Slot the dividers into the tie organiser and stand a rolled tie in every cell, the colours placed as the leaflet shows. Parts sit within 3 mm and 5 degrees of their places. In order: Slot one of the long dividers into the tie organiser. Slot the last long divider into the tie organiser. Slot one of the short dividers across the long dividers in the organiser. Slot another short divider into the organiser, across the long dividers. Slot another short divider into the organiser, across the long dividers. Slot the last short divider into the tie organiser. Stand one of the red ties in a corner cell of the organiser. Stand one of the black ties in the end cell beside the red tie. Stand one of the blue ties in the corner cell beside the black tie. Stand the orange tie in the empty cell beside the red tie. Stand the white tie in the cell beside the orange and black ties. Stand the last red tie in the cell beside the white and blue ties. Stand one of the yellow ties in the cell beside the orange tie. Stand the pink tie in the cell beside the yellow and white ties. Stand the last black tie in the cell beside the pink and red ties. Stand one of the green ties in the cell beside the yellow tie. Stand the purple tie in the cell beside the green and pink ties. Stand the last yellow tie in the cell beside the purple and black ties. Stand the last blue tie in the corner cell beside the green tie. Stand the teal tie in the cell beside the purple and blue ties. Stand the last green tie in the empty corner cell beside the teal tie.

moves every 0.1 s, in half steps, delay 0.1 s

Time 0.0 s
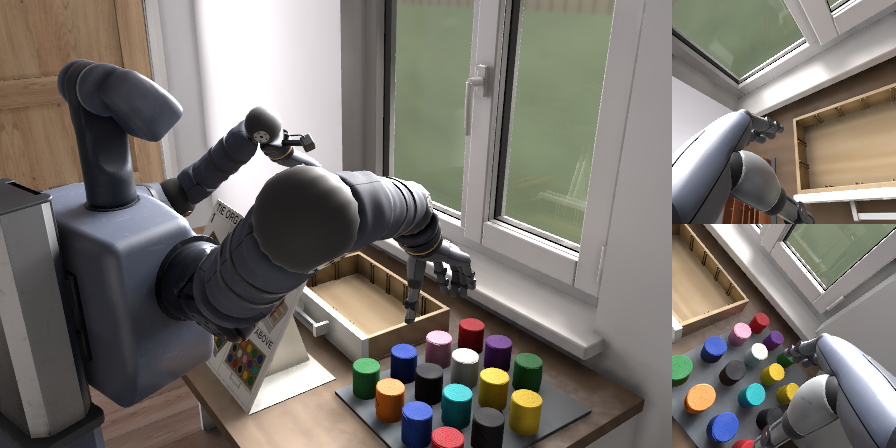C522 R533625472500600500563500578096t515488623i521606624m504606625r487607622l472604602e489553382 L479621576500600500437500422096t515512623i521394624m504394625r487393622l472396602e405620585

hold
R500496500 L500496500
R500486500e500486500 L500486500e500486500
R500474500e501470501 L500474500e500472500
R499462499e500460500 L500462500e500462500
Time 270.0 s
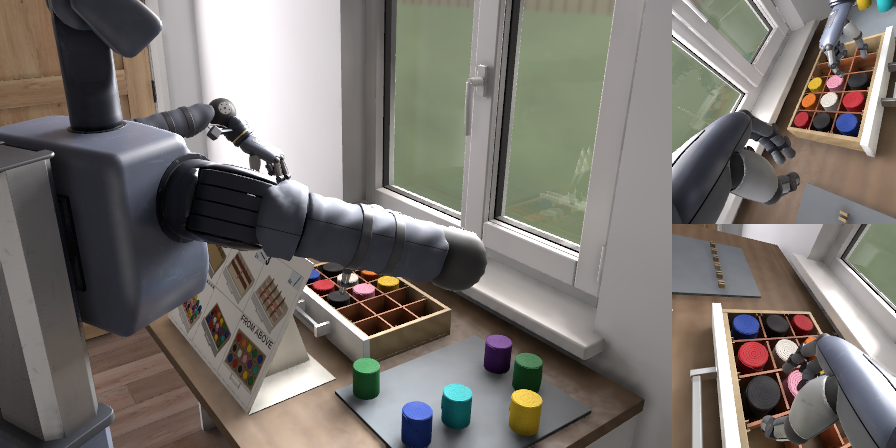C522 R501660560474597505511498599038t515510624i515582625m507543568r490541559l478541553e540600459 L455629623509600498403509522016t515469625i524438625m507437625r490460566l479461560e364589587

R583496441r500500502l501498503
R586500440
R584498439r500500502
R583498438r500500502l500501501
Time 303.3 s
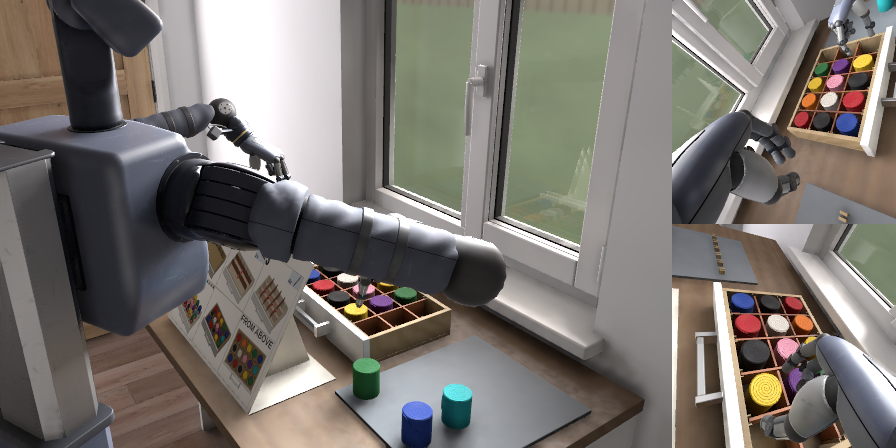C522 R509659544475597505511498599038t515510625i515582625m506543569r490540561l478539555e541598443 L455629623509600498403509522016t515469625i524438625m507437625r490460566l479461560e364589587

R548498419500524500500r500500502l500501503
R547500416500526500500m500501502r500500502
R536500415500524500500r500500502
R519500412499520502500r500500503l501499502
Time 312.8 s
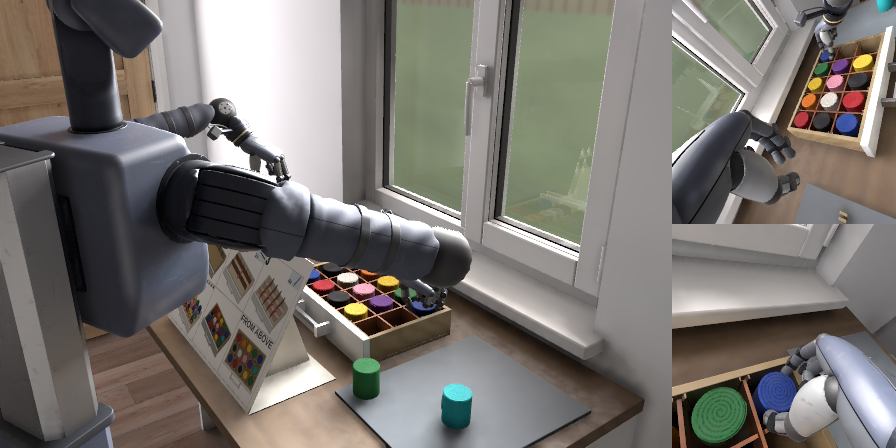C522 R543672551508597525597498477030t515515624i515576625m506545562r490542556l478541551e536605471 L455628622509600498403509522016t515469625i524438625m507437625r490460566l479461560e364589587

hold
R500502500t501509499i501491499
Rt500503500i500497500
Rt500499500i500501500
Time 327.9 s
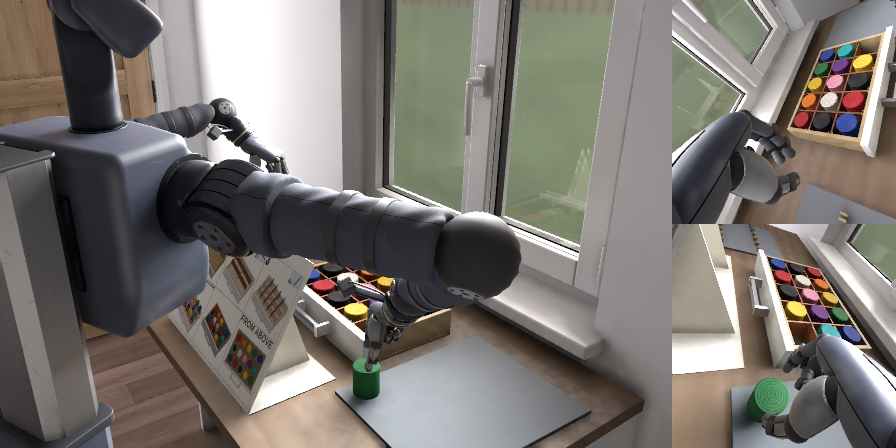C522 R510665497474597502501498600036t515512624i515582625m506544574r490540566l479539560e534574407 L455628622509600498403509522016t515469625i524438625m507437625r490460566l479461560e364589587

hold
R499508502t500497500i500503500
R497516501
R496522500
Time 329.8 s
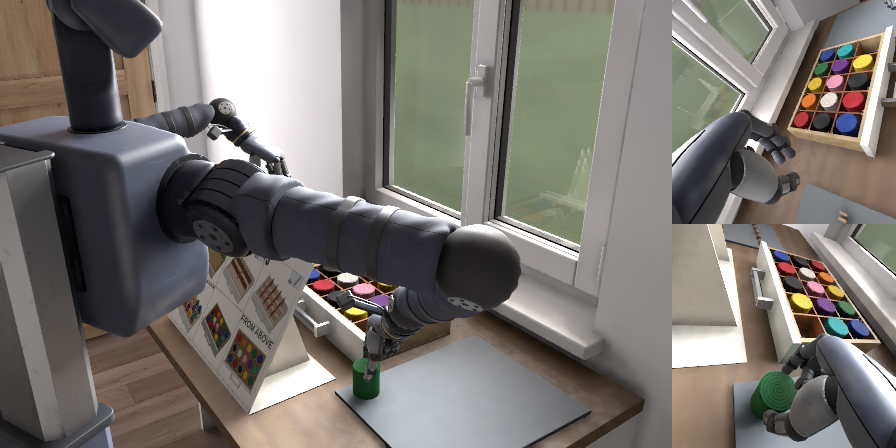C522 R509672497474597502501498600031t515515624i514578625m506544574r490540566l479539560e535579409 L455628622509600498403509522016t515469625i524438625m507437625r490460566l479461560e364589587

Rt501511499i502489499m500500497r500500497
Rm500500497l501500497
Rt501512498i501488498m500500497r500500497
Rm500500497r500500497l501501497
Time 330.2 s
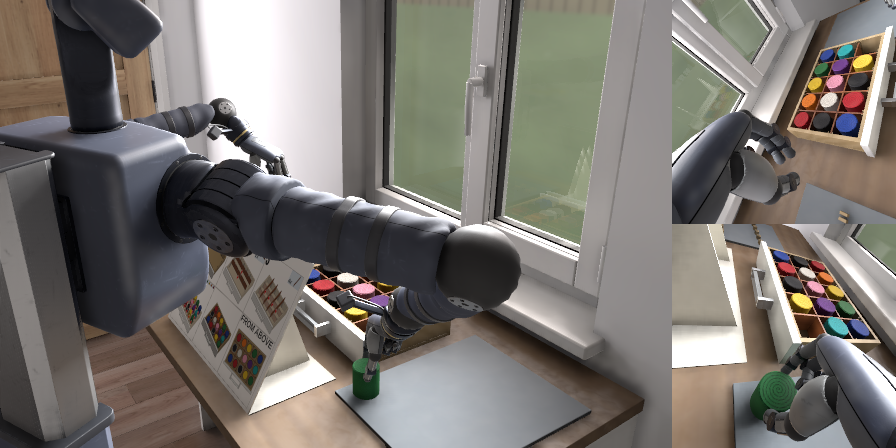C522 R509672497474597502501498600029t515516624i516577626m506544571r490540563l479539557e535579409 L455628622509600498403509522016t515469625i524438625m507437625r490460566l479461560e364589587

Rm500500497
Rm500500497r500500497l500500498
Rm500500497l500500498
R500496500m500500497r499500497l500500498
R499478502
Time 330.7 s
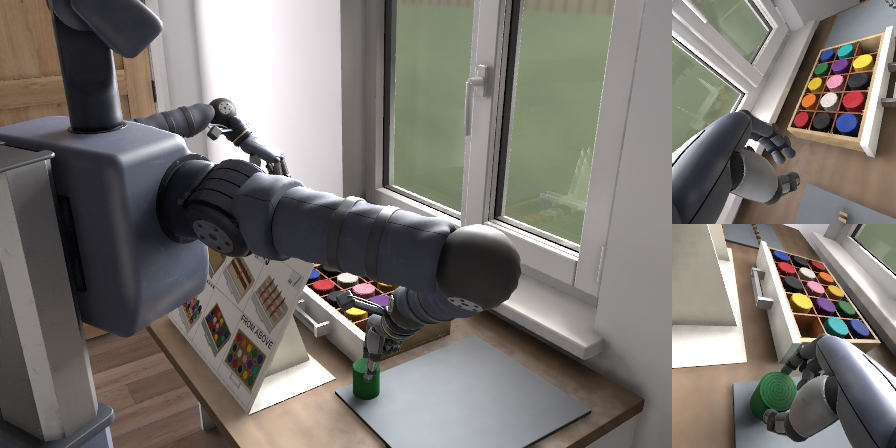C522 R509672497474597502501498600029t515516624i515576625m506544566r491540559l479540554e535579409 L455628622509600498403509522016t515469625i524438625m507437625r490460566l479461560e364589587

R499456502m500501498r500501498l500501499
R500434500
R503418504
R509426528m500500499r499501499l500501499
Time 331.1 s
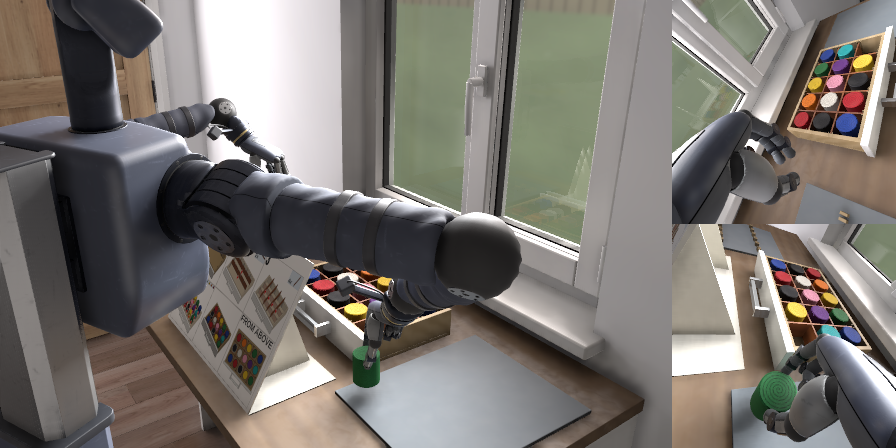C522 R509663497475597502501498600030t515516624i515576625m506545564r490541557l479541552e533573406 L455628622509600498403509522016t515469625i524438625m507437625r490460566l479461560e364589587

R519448556499502502500
R530474577499508502500
R535492584500514500500t502512499r500502499
R535498584502516501500e521562553
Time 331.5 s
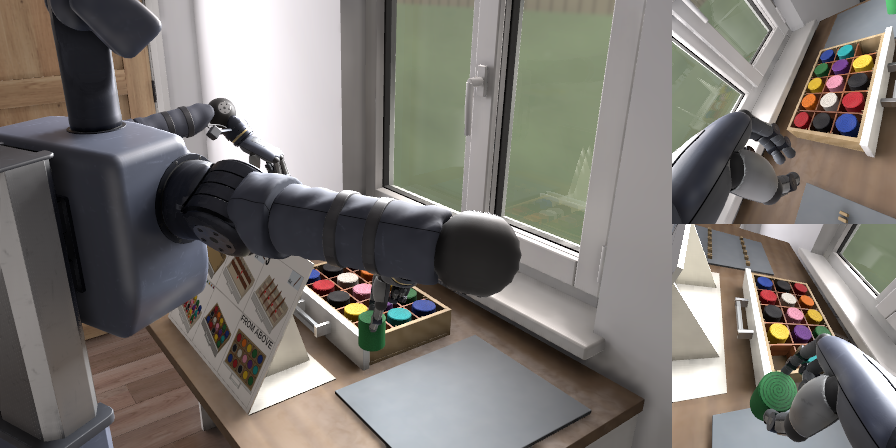C522 R513651508474597502504499600030t515516624i515576625m506545563r490542556l478542551e535576409 L455628622509600498403509522016t515469625i524438625m507437625r490460566l479461560e364589587

R528500582501516498500e520556559
R506500575501518498500
R486502566501520498500
R480508553501514498500
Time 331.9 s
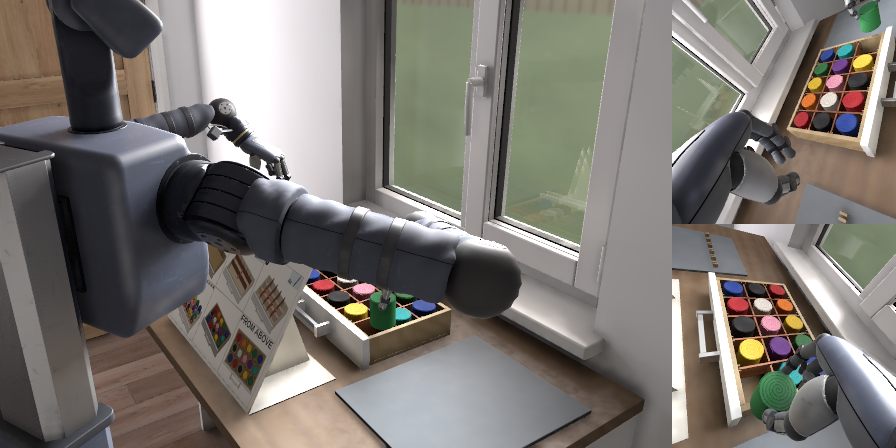C522 R518651526474596505516499599030t516516624i515576625m506545563r490543556l478542551e539589421 L455629622509600498403509522016t515469625i524438625m507437625r490460566l479461560e364589587

R479516537500506500500
R488534516
R495548504
R498554499
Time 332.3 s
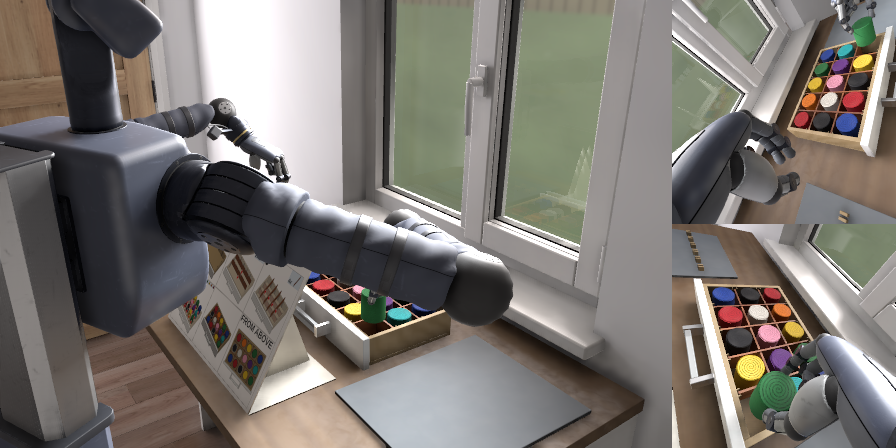C522 R515655534475597507523499597030t516516624i515576625m506545563r490543556l478542551e540597429 L455628622509600498403509522016t515469625i524438625m507437625r490460566l479461560e364589587

R501552498
R501544498
R498530499t500513498
R498516499
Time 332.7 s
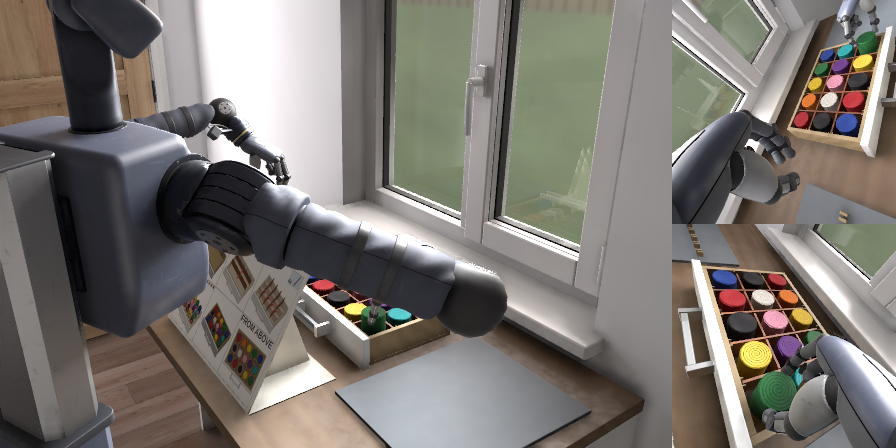C522 R515666534475596507523499597030t516516624i515576625m506545563r490543556l478542551e538602431 L455628622509600498403509522016t515469625i524438625m507437625r490460566l479461560e364589587

R500504500501502498500
hold
hold
hold
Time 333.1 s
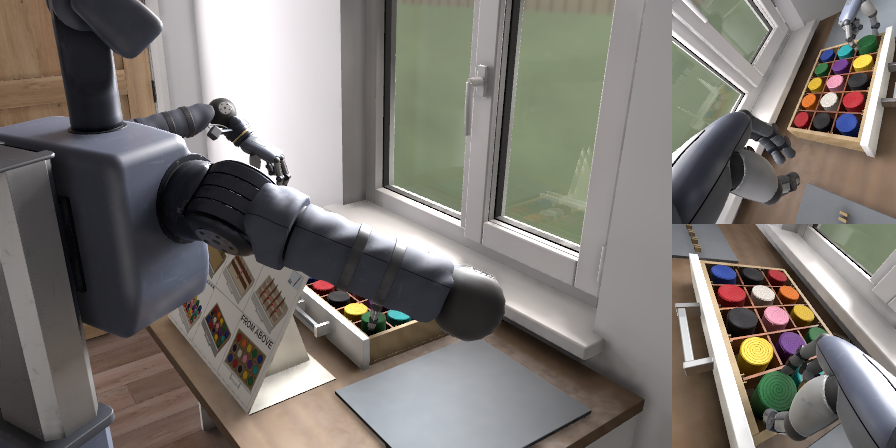C522 R515668534475597508524498597029t515516624i515576625m506545563r490543556l478542551e538603431 L455628622509600498403509522016t515469625i524438625m507437625r490460566l479461560e364589587

hold
R498500499
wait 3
R498504499
R498510499
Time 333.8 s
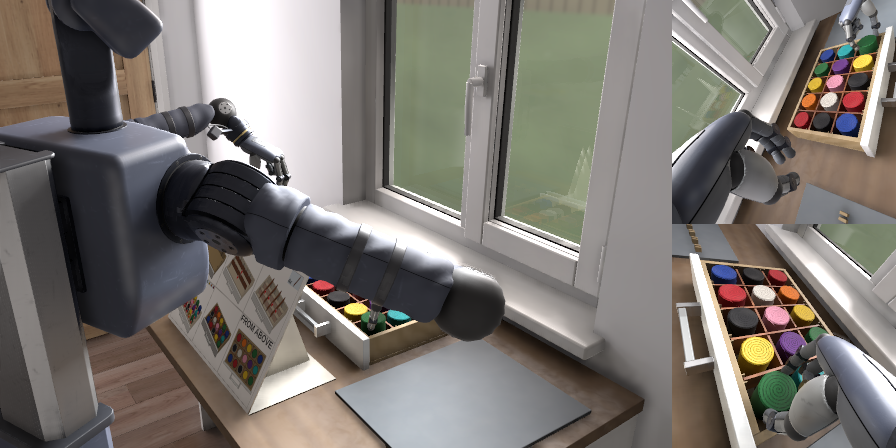C522 R515668534476597508524498597029t515516624i515576625m506545563r490543556l478542551e538603431 L455628622509600498403509522016t515469625i524438625m507437625r490460566l479461560e364589587

R500514500
R500512500
R500510500
R500508500
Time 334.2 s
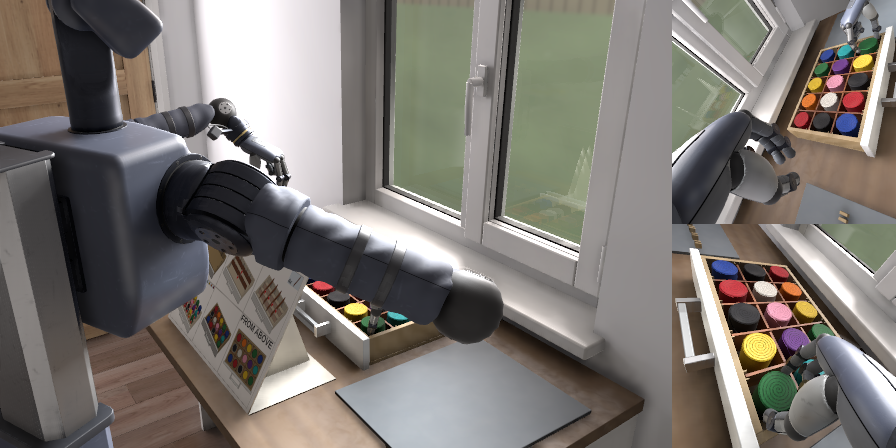C522 R514671534475597508524498597029t515516624i515576625m506545563r490543556l478542551e538604431 L455628622509600498403509522016t515469625i524438625m507437625r490460566l479461560e364589587

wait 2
Rt500509499i501491499
Rt500503500i500497500
Rt500499500i500501500
Rt500498500i500502500
Rt500497500i500503500
Rt500496500i500503500
hold
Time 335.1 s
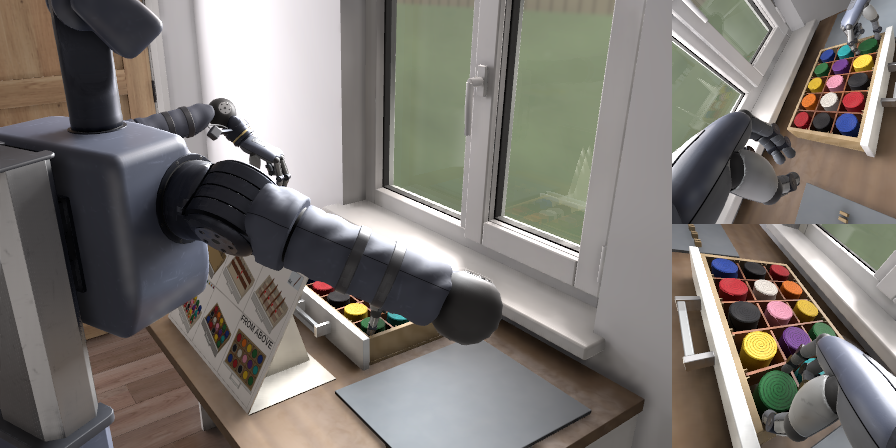C522 R514672534475597508524498597033t516514624i515580625m506545563r490543556l478542551e537604431 L455628622509600498403509522016t515469625i524438625m507437625r490460566l479461560e364589587

Rt499496500
Rt499496500
Rt499495500
hold
Rt499495500
Rt499495500
R501498498t498494500
R501488498
R499476497t498494499
R499464497
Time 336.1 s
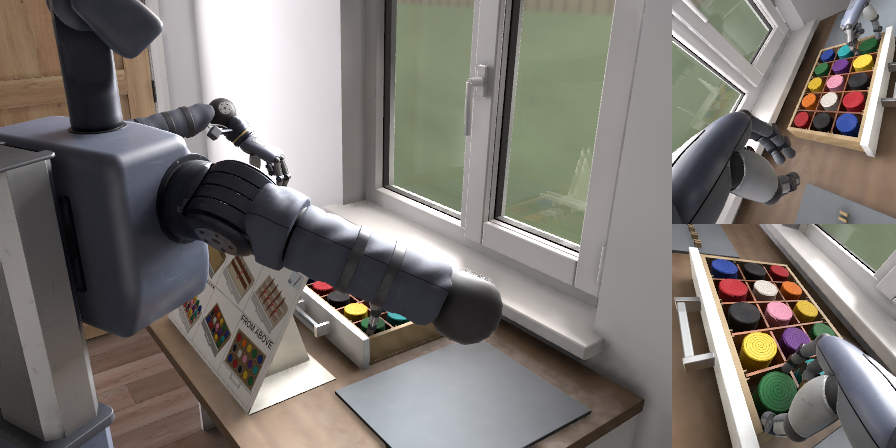C522 R514671535475597508524498597036t516512624i515581625m506545563r490543556l478542551e538604431 L455629623509600498403509522016t515469625i524438625m507437625r490460566l479461560e364589587

R503458499t499499500m500500501
R520454493t500503501m500499505r500499502l500499501
R541454480t501504501m500500506r500498506l501498505
R558464470m500500506r500498504l500499504
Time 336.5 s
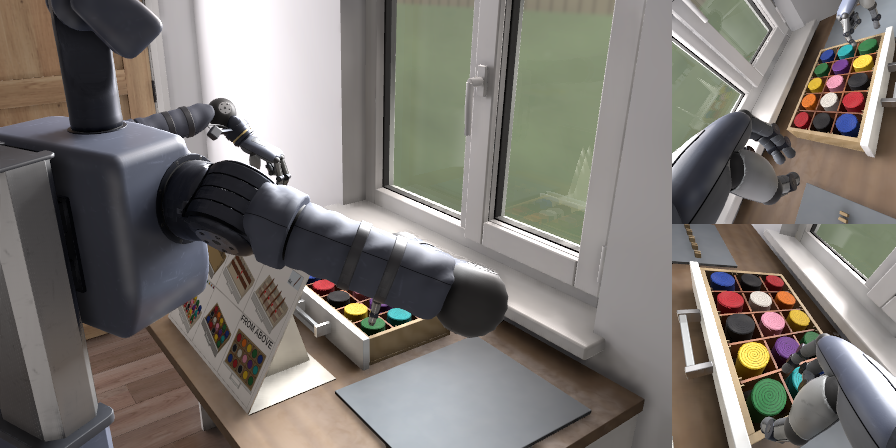C522 R516662533476597508524498597040t514508624i515581625m506544565r490543556l478541551e539599429 L455628622509600498403509522016t515469625i524438625m507437625r490460566l479461560e364589587

R567478466i500501500m500500506r500499506l500499503
R571484467t500501500m500499505r500499505l501498503
R569486467l501499503
R557490472r500500502
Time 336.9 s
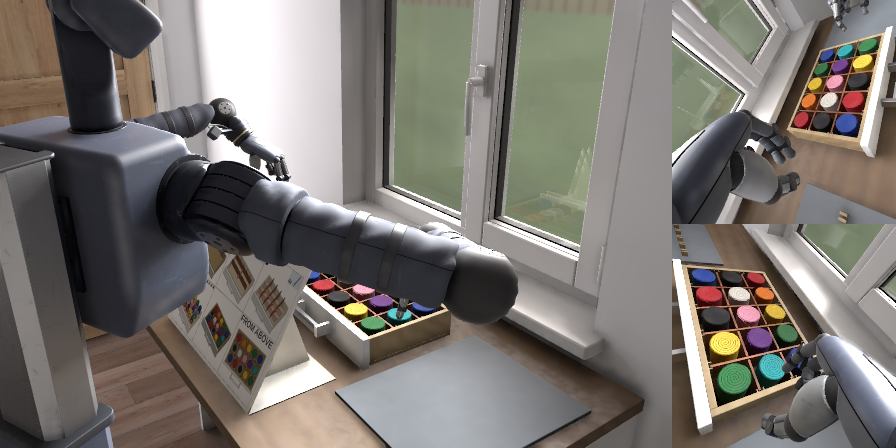C522 R530656526476597508524498597037t515511625i515582625m506544573r490541564l478539556e539591421 L455628622509600498403509522016t515469625i524438625m507437625r490460566l479461560e364589587

R541492480r500500501l500500501
R522496489l500500501
Rl500500501
hold
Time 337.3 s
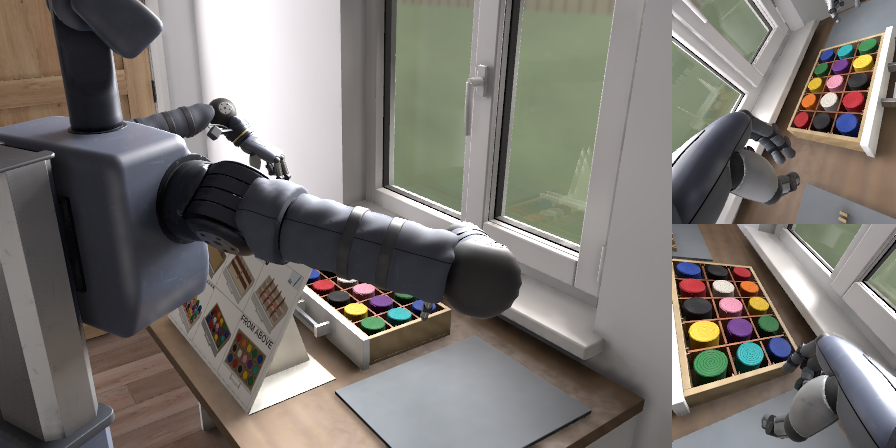C522 R540655522475597508524498597036t515511625i515582625m506543574r490540566l479538559e538587418 L455628622509600498403509522016t515469625i524438625m507437625r490460566l479461560e364589587

hold
R502490485t500491500i500509500 L497494505t500508499i500492500m500492500
R505478466t500483500i500517500 L494488510t500517499i500483500m500484500
R508466452t500478498i500519499 L490482513t500524500i500476501m500477501
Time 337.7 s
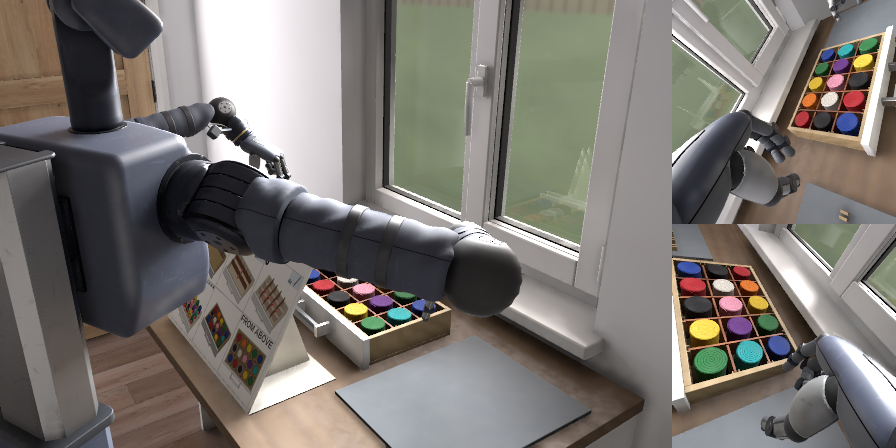C522 R540653520476597508524498597044t515506625i515588626m506543574r490540566l479539559e538586417 L454628623509600498403509522024t515473624i524434625m507433625r490460566l479461560e364589587

R509458443i500514498 L489480515t500526500i500474500m500475500
R508452436 L488478518t500526499i500475499m500474500
R508452436 L487478520t500520498i500482498m500480499
R509452439 L487476520
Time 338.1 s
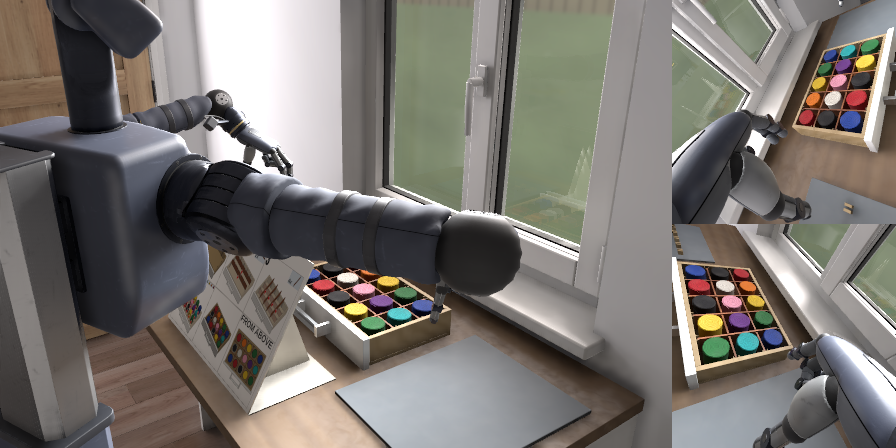C522 R542644507476597508524498597071t515488623i515605624m506543574r490540566l479539559e534573407 L452623627509600498403509522090t515505624i524400625m507400626r490460566l479461560e364587588

R511454444 L490478517
R508464454 L492484514i500499500
R505476466 L492488509
R504488481
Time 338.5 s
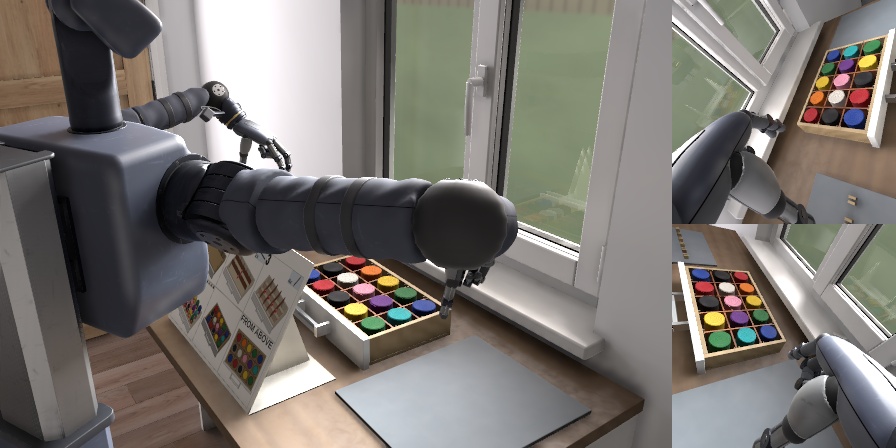C522 R544635495476597508524498597072t515488623i515605624m506543574r490540566l479539559e527561399 L450619630509600498403509522096t515513623i524394624m507393625r490460566l479461560e366585588

L498498503
hold
hold
hold
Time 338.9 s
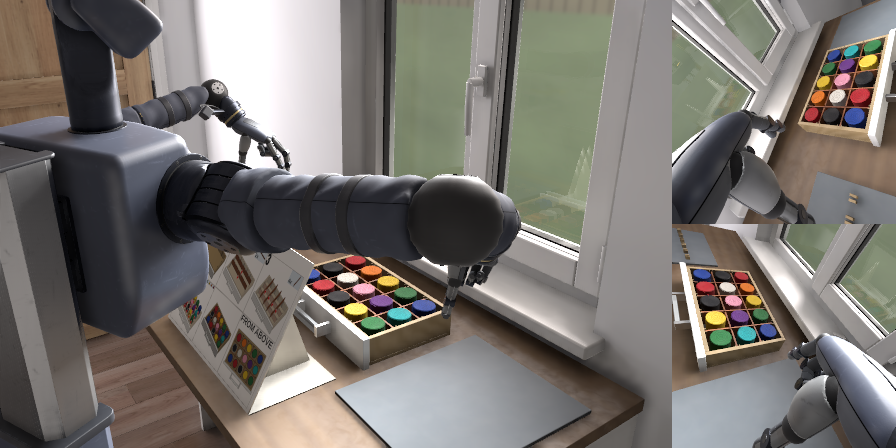C522 R544634494476597508524498597072t515488623i515605624m506543574r490540566l479539559e525560397 L449619631509600498403509522096t515513623i524394624m507393625r490460566l479461560e366584588

R498500499
hold
hold
hold
hold
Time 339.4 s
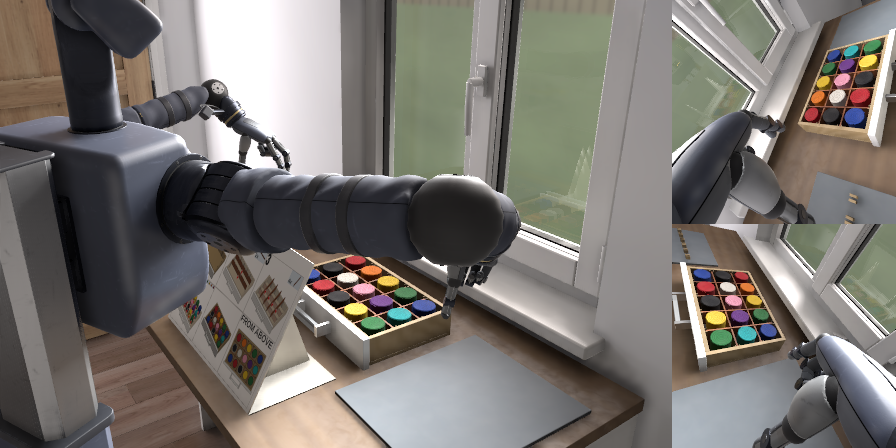C522 R544634494476597508524498597072t515488623i515605624m506543574r490540566l479539559e525560397 L449619631509600498403509522096t515513623i524394624m507393625r490460566l479461560e366584588

hold
hold
hold
hold
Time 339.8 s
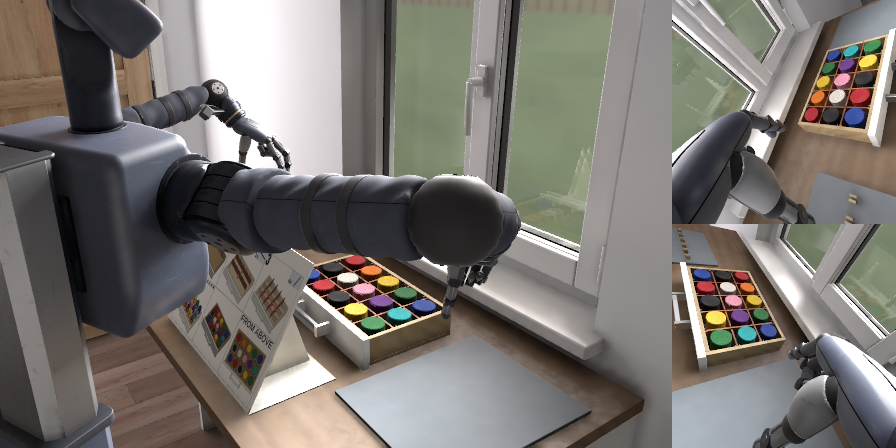C522 R544634494476597508524498597072t515488623i515605624m506543574r490540566l479539559e525560397 L449619631509600498403509522096t515513623i524394624m507393625r490460566l479461560e366584588

hold
hold
hold
hold
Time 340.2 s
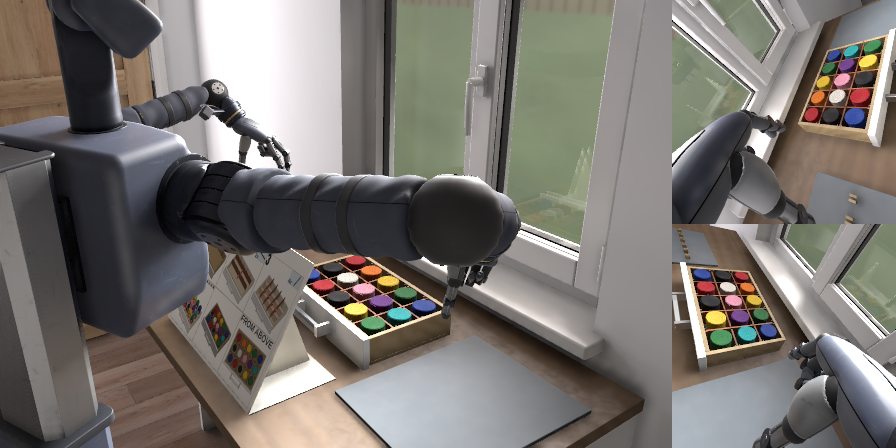C522 R544634494476597508524498597072t515488623i515605624m506543574r490540566l479539559e525560397 L449619631509600498403509522096t515513623i524394624m507393625r490460566l479461560e366584588

done
